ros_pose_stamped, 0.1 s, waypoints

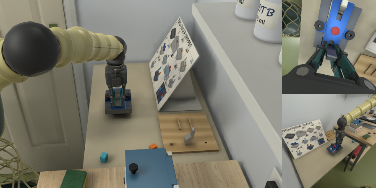R 661 -62 42, 0 0 -100, 99 -11 0, 21. Camera 578 -1078 774, 14 81 -57, 98 -18 0
pose: {position: {x: 0.6613, y: -0.0624, z: 0.0420}, orientation: {x: -0.747, y: -0.665, z: -0.003, w: 0.001}}
gripper: {position: 0.0206}

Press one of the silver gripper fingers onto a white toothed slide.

pose: {position: {x: 0.6617, y: -0.0627, z: 0.0338}, orientation: {x: -0.744, y: -0.668, z: -0.002, w: 0.001}}
gripper: {position: 0.0000}
